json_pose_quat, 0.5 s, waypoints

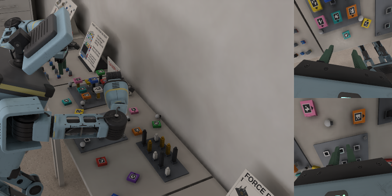R 528 -47 97, 9 0 -100, 0 -100 0, 22. L 361 304 208, 0 0 -100, -50 -86 0, 58. Base. Camera -59 -1319 1114, 43 72 -55, 88 -48 6
{"right": {"position": [0.528, -0.047, 0.097], "rotation": [0.001, -0.999, 0.002, -0.044], "gripper": 0.022}, "left": {"position": [0.361, 0.304, 0.208], "rotation": [0.002, 0.966, -0.260, 0.001], "gripper": 0.058}, "base": [0.000, 0.000, 0.000]}

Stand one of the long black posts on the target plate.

{"right": {"position": [0.568, -0.170, 0.127], "rotation": [0.001, -1.000, 0.002, 0.000], "gripper": 0.031}}
